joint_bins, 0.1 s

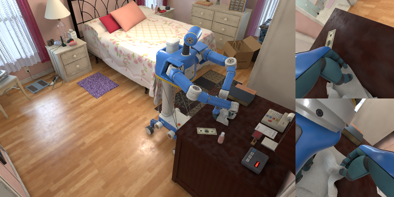R joints 81 40 -87 61 135 -62 -68, 631 -63 879, -10 0 -100, -3 100 0, 0, tips 14 41 122, 21 55 124, 4 57 124. L joints 94 20 -98 77 100 -43 -19, 550 -127 850, 15 25 -96, -3 97 25, 11, tips 15 -28 124, 15 -66 125, 6 -44 75. Torso joints 568. Base. Camera 1011 -1387 2121, -55 51 -66, 69 72 -2

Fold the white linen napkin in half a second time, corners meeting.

128 128 128 129 128 128 128 0 128 128 128 128 128 128 128 128 128 130 131 129 133 128 127 131 34 128 128 128 128 128 128 128 128 128 128 128 128 128
